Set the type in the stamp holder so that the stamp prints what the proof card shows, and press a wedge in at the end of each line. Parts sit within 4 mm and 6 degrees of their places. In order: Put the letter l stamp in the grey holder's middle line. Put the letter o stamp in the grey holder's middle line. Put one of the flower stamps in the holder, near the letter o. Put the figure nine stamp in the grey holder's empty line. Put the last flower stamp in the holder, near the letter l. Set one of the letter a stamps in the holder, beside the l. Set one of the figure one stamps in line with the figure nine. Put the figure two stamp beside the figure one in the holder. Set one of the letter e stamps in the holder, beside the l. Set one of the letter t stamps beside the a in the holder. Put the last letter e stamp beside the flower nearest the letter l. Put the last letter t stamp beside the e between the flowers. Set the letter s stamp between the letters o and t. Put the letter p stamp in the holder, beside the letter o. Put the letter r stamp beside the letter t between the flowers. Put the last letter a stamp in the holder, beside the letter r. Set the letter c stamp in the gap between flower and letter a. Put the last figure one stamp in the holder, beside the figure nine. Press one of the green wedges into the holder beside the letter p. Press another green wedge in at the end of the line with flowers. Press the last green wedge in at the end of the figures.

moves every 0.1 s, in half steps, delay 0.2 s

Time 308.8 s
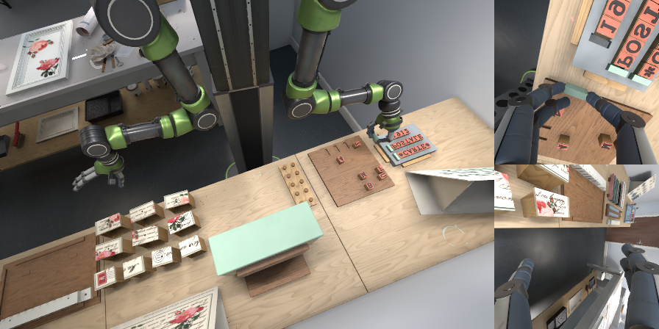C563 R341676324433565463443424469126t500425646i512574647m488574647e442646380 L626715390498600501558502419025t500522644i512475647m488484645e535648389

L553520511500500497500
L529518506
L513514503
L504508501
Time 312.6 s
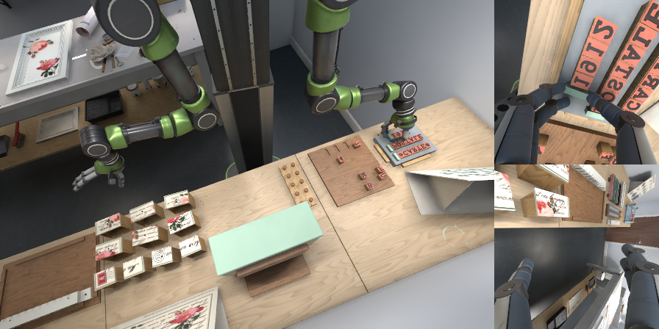C563 R341676324433565463443424469126t500425646i512574647m488574647e442646380 L640722393501600498558498419025t500523645i512476647m488484645e548647392

L499500502
hold
Lt500495499i500509498
Lt500498500i500503499
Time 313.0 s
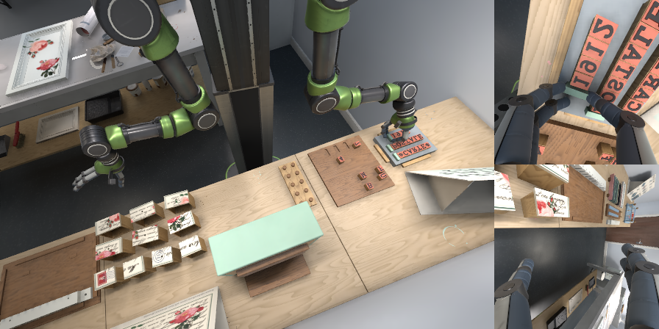C563 R341676324433565463443424469126t500425646i512574647m488574647e442646380 L640722393500600498558498419025t500523645i512476647m488484645e548647392

Lt500501500i500499500m500499500
Lt500502500i500498500m500498500
Lt500503500i500497500m500496500
Lt500503500i500497500m500496500
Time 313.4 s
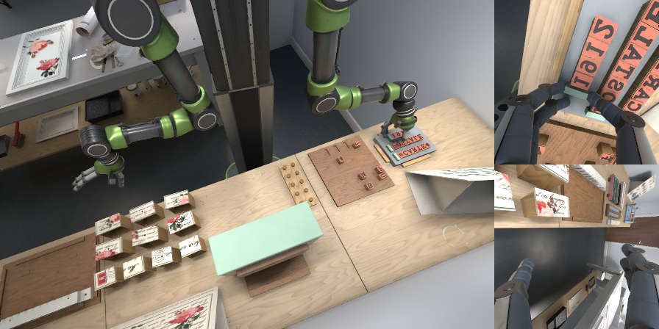C563 R341676324433565463443424469126t500425646i512574647m488574647e442646380 L640722393500600498558498419028t500524646i512474647m488483645e548647392

Li500498500
Li500500499
Lt500502500i500501500
hold
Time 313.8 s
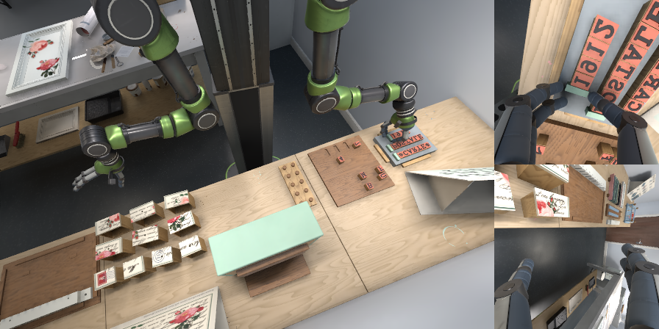C563 R341676324433565463443424469126t500425646i512574647m488574647e442646380 L640722393500600498558498419033t500526645i512472647m488479645e548647392

hold
L500496500t500502500
L500492500
L500486500500498500500t500502500
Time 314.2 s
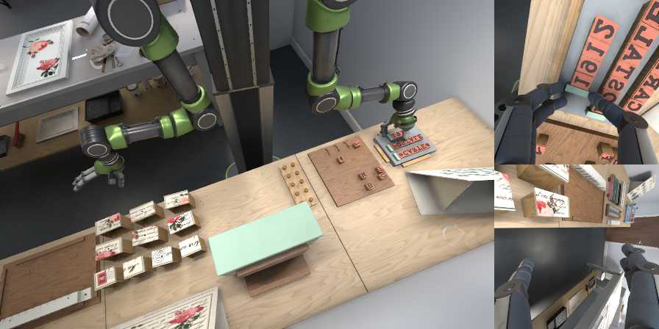C563 R341676324433565463443424469126t500425646i512574647m488574647e442646380 L640722393500600498558498419033t500527645i512473647m488479645e548647392

L498484499502494501500t500497500i500505499m500501501
L498484499504488501500i500506500m500502502
L500488497506480502500t500496500
L498492496507476504500t500496501i500505500m500504501
